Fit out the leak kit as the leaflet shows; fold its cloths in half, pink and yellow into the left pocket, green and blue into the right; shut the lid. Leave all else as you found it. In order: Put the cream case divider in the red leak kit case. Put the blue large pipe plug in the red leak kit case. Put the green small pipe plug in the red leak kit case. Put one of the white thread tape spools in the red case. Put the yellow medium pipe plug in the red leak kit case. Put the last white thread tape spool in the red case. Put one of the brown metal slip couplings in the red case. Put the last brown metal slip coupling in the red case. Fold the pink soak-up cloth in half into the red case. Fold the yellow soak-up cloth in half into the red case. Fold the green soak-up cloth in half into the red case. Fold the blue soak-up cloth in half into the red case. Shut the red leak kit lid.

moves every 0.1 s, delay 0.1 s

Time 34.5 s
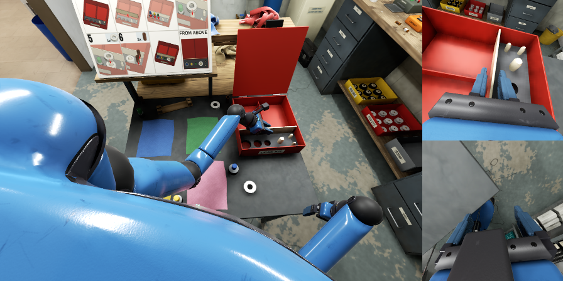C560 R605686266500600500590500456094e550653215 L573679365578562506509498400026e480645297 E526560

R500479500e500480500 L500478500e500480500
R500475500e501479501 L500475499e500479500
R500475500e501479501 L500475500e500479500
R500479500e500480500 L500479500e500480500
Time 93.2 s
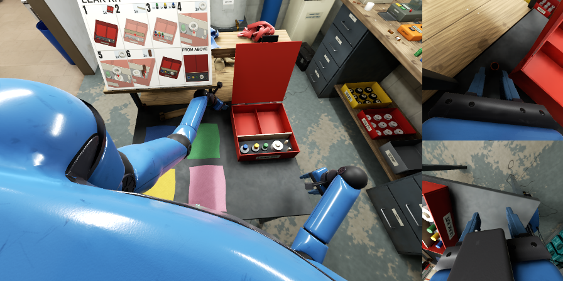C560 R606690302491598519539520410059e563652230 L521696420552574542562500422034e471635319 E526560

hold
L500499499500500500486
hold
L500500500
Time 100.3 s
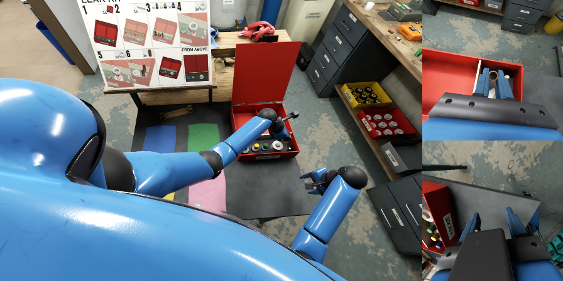C560 R606690302491598519539520410059e563652230 L597685359567574505506500400018e498636303 E526560

L506500500
L505501501
L504501501
L503502500
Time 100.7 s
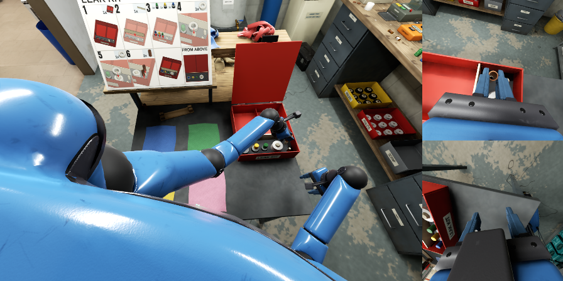C560 R606690302491598519539520410059e563652230 L600685359567574505506500400018e500634304 E526560

L501502500
L500503500
L499503500
L499503499
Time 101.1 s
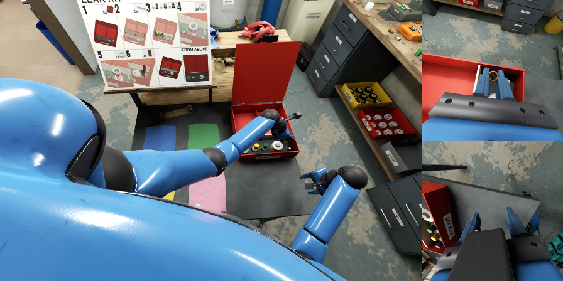C560 R606690302491598519539520410059e563652230 L600687359567574505506500400018e501633304 E526560

L499504499
L499505499
L500505500
L500504500
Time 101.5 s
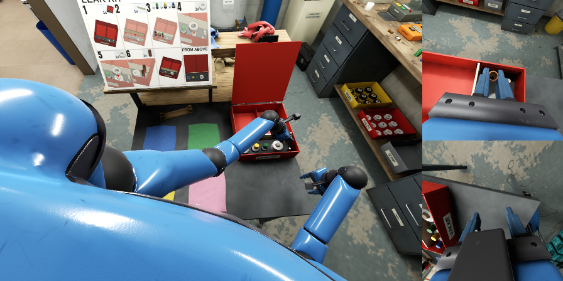C560 R606690302491598519539520410059e563652230 L600688359567574505506500400018e501633304 E526560

L500504500
L500504500
L500504501
L500504501
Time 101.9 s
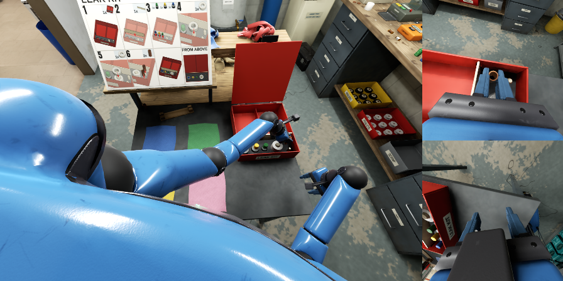C560 R606690302491598519539520410059e563652230 L600691359567574504506500400018e501633304 E526560

L500504501
L500504501
L500504501
L500504501
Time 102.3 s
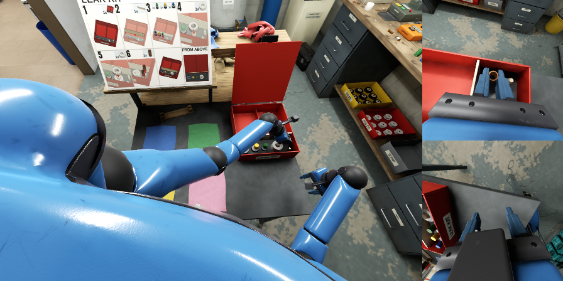C560 R606690302491598519539520410059e563652230 L600693359567574504506500400018e502632305 E526560

L500504501
L500504501
L500500501
hold
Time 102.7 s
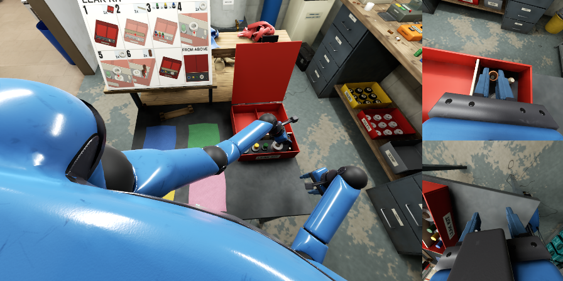C560 R606690302491598519539521410059e563652230 L601694359567574504506500400018e503632306 E526560

hold
hold
hold
hold
L500500501500500500515
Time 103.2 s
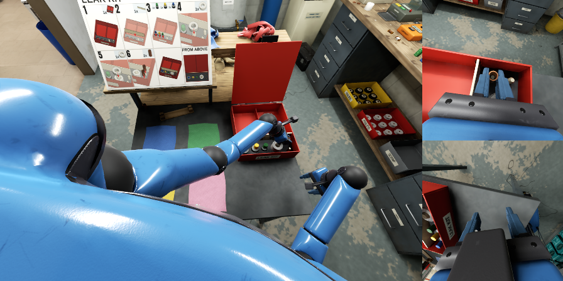C560 R606690302491598519539520410059e563652230 L600694359567574504506500400018e502632305 E526560

L500500500500500500508
hold
hold
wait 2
L500497500
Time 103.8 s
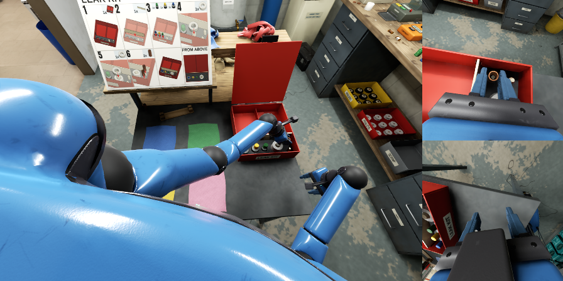C560 R606690302491598519539520410059e563652230 L600694359567574504506500400026e502632305 E526560

L500491500
L500484500
L500477500
L500472500
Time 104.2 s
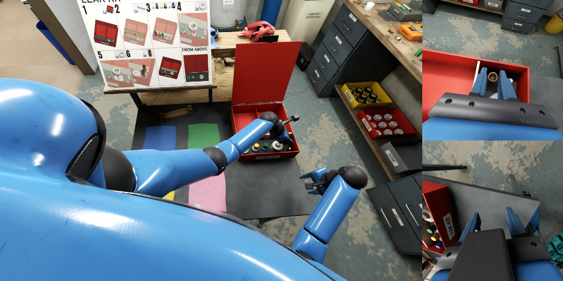C560 R606690302491598519539520410059e563652230 L600690359567574504506500400026e501633304 E526560

L500472500
L500477500
L501488500
hold
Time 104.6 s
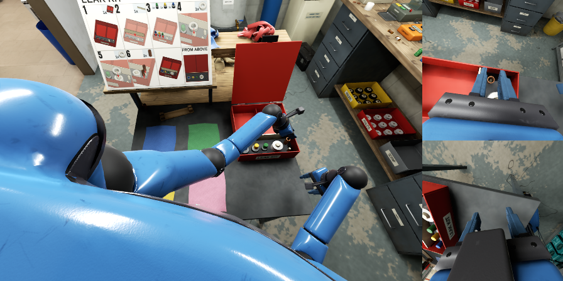C560 R606690302491598519539520410059e563652230 L600678359567574504506500400026e501634304 E526560

L500500499
hold
hold
L489496500500498500500
L477492501500496500500
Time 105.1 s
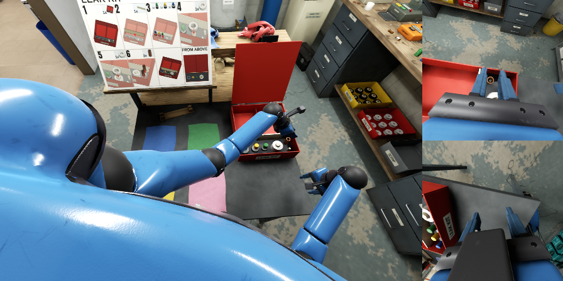C560 R606690302491598519539520410059e563652230 L600678359567574504506500400026e501634304 E526560

L466489502500494500500
L458488503500492500500
L454490503500492500500
L453492505500492500500
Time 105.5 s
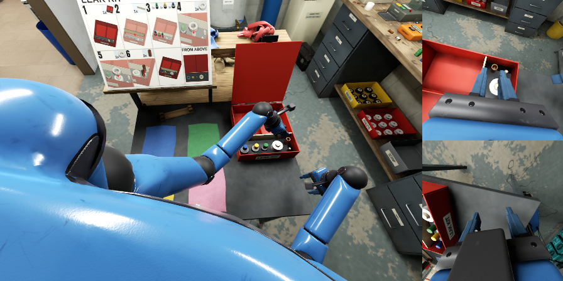C560 R606690302491598519539520410059e563652230 L586673360566574510515500401026e491641298 E526560

L453496506500491500500
L453500506500490499500
L453502506500490499500
L453504507500491500500
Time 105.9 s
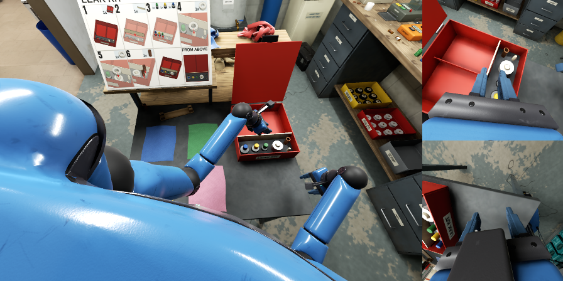C560 R606690302491598519539520410059e563652230 L565671362565574520529500404026e478648291 E526560

L454505509500491500500
L454505511501490499500
L453506511501490499500
L453508509500490499508
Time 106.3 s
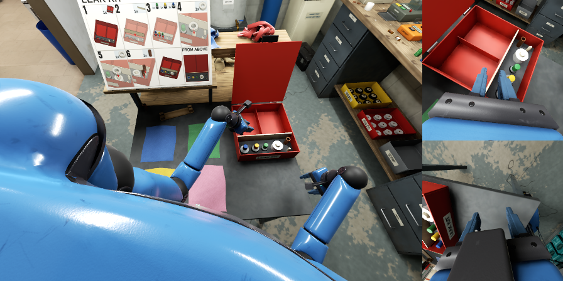C560 R606690302491598519539520410059e563652230 L545673366562573529542500409026e468651283 E526560

L453508508500490499500
L454508508501490500500
L453507508501490500500
L453507508500491500500
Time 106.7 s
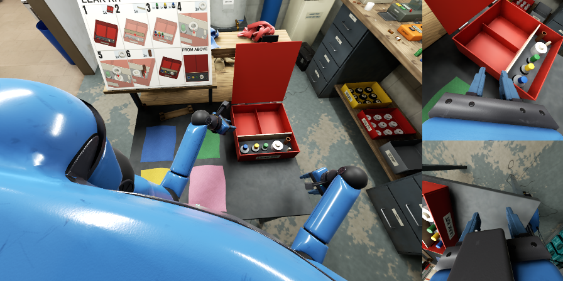C560 R606690302491598519539520410059e563652230 L524676370558572539556500417034e461653275 E526560

L453507508500491500500
L454507508501490500500
L453508508500490501500
L453507508500491501500
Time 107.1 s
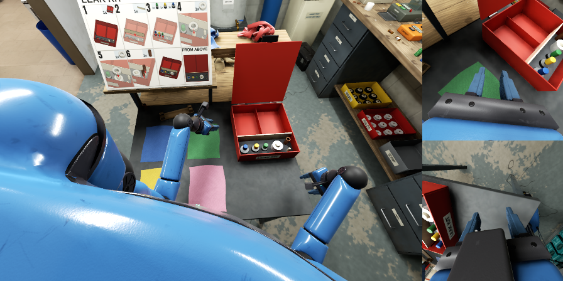C560 R606690302491598519539520410059e563652230 L503680373552571547567500426034e458653268 E526560

L454508508500491500500
L455508508500490500500
L453507509501490500500
L452508510501490500500
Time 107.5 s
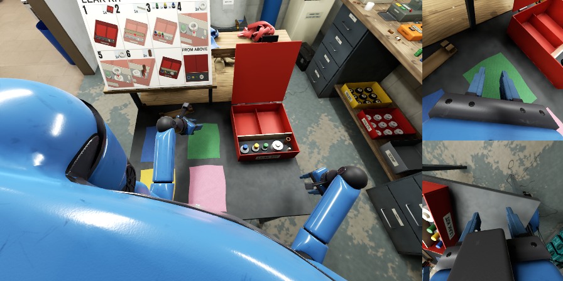C560 R606690302491598519539520410059e563652230 L482683377545571554577500436034e458653266 E526560

L452509510500490500500
L453508510500490501500
L453507511500490501500
L453506512500491500500
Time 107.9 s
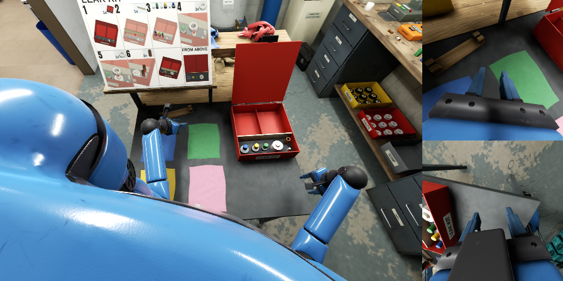C560 R606690302491598519539520410059e563652230 L461687381537571560585500448034e458653268 E526560

L452504512500492500500
L452503511500494501500
L453504512500494501500
L454505514500495500500
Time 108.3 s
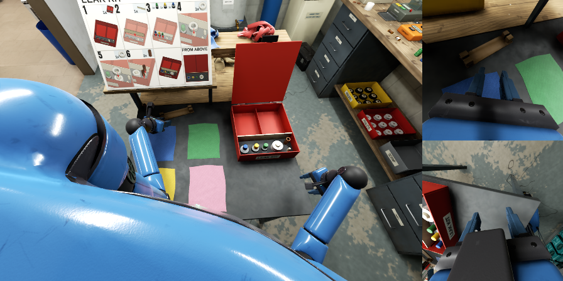C560 R606690302491598519539520410059e563652230 L440689386530571564591500458034e454653275 E526560

L455504514500495500500
L455502515500494501500
L456502518500494501500
L458503522500494501500
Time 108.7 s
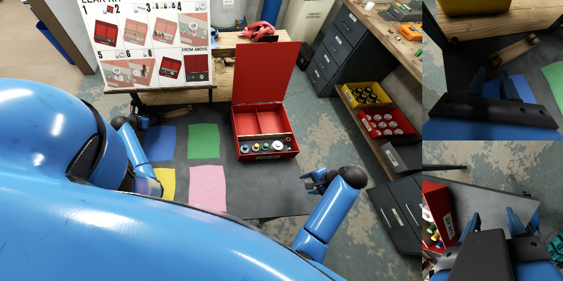C560 R606690302491598519539520410059e563652230 L420691393525570567594500466034e447651285 E526560

L464504529500495500500
L471503534500495500500
L481502530500496501500
L490501521500497501500
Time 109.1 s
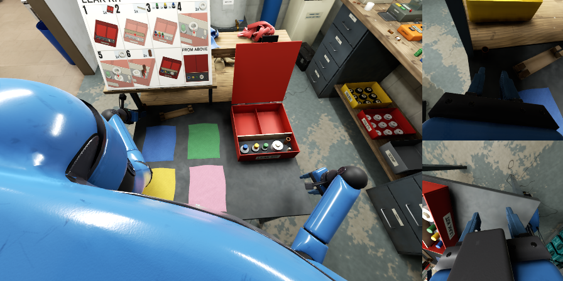C560 R606690302491598519539520410059e563652230 L404692405520570568596500473034e437645299 E526560

L496500511
hold
hold
hold
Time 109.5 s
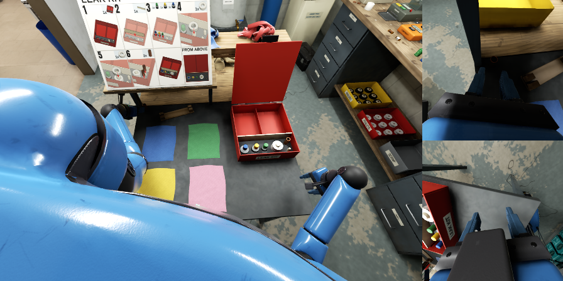C560 R606690302491598518539520410059e563652230 L401693411517570569597500475034e434642304 E526560

L501500500500500500496
L501501502500499500500
L502502504500498500500
L502502504500498500506
